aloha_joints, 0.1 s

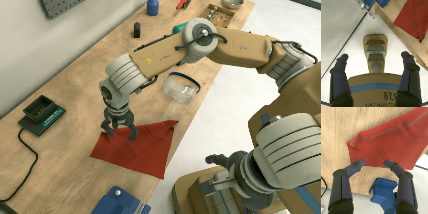R joints 107 16 -121 48 -73 32 -28, 536 -274 83, 5 10 -99, -89 46 0, 44, tips 0 -31 146, 0 30 146. L joints 148 -14 -117 74 -63 63 -90, 347 5 277, 0 0 -100, 0 -100 0, 126, tips 0 75 146, 0 -74 147. Torso joints 503. Camera 536 38 709, -22 -52 -82, -96 27 9
[2.578, -0.248, -2.046, 1.297, -1.104, 1.108, -1.563, 1.00, 0.000, 0.075, 0.146, 0.000, -0.074, 0.147, 1.861, 0.272, -2.120, 0.840, -1.272, 0.558, -0.487, 0.35, 0.000, -0.031, 0.146, 0.000, 0.030, 0.146, 0.503]

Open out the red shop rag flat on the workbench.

[2.578, -0.247, -2.046, 1.298, -1.104, 1.108, -1.563, 1.00, 0.000, 0.075, 0.146, 0.000, -0.074, 0.147, 1.830, 0.217, -2.137, 0.845, -1.273, 0.534, -0.478, 0.35, 0.000, -0.031, 0.146, 0.000, 0.031, 0.146, 0.503]
